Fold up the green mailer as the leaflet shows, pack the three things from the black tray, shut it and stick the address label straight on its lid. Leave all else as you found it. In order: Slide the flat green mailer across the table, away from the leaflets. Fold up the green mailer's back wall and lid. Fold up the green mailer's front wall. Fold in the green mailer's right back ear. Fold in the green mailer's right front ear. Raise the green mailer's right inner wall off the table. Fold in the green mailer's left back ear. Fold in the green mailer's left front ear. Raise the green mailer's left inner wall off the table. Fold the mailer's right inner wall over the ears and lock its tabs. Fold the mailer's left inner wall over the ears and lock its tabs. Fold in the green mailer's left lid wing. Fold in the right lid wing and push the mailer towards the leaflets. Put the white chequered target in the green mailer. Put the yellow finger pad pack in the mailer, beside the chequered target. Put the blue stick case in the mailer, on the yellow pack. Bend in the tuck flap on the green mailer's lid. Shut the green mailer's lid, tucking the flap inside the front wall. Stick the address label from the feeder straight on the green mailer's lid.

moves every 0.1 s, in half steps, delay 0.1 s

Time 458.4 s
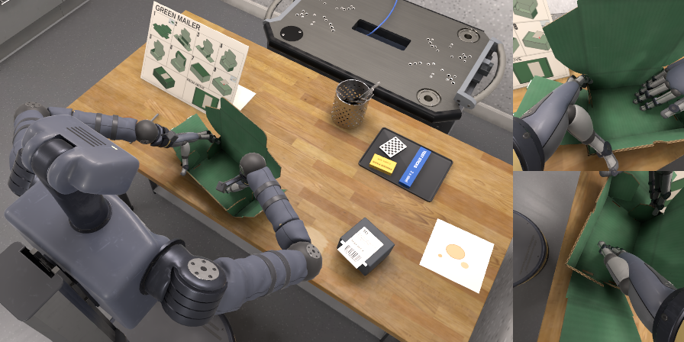C556 R489822431524591466451541577030t556604574i527641600m504655600r482645598l461621588e525765359 L451817469543583463440496420096t515537606i523371607m502368607r488370604l469375583e341750457

Lt500499500i493500499m505506503
Rm500486514 Lm505506504
Li493499499m506506504
Rm501486514 L506506501t500499501i493499499
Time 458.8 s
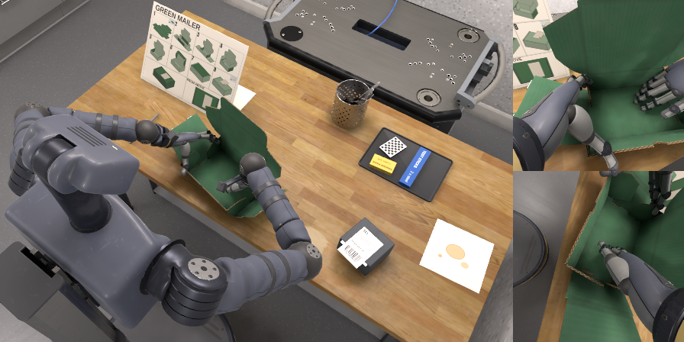C556 R489822431524591466451541577030t556604574i527641600m504654600r482645598l461621588e525765359 L451817469543583464440496420096t515537605i523371607m502369607r488370604l469375583e341750457

Rm501485515 L507508503i492499499
Lm507506504
L504508499i492499499m507506504
Rm501484515 Li491499499
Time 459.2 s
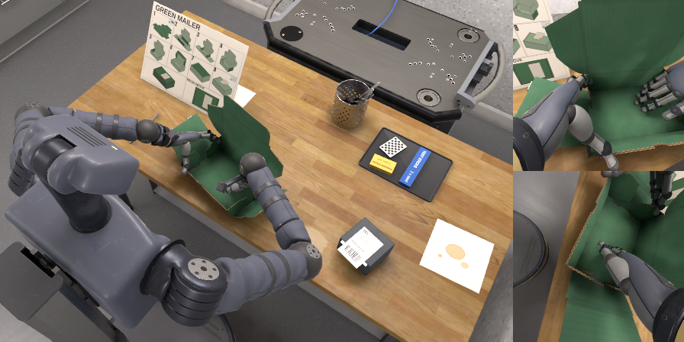C556 R489822431524591466451541577030t556604574i527641600m504654601r482645598l461621588e525765359 L452817470543583464441496420096t516537606i523371607m502369608r488370604l469375583e341750457

Lt499499501m508506503
Rl500499501 Lt504496506i491499498m507505503
Rl499502497 Lt504494507
Lt505495506
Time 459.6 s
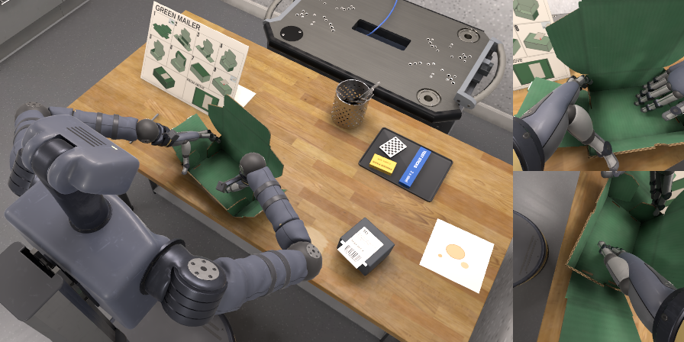C556 R489822431524591466451541577029t556604574i527641600m504654601r482645598l461620589e525765359 L452817470543583464441496420096t516536607i523371608m502369608r488370604l469375583e341750457

L505510496t506499502
Lt505501500
Rm501484515 Lt505503498m506504502
Lt511497501
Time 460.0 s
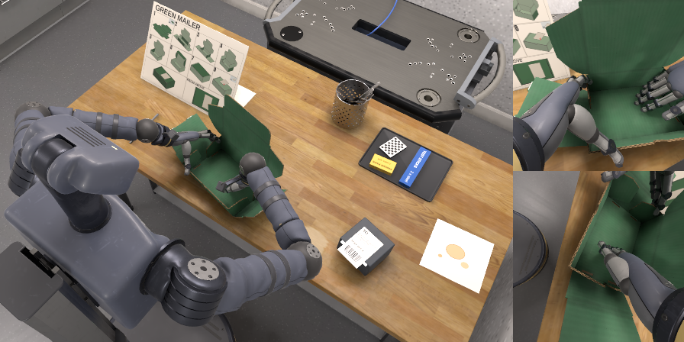C556 R489822431524591466451541577029t556604574i527641600m504654601r482645598l460621588e525765359 L452817470543583464440496420096t524534611i522371607m502369608r488370604l469375583e341750457

Lt504496502i494500499
Lt499496503i494500500m506504503
Lt491497503
Lt490497503
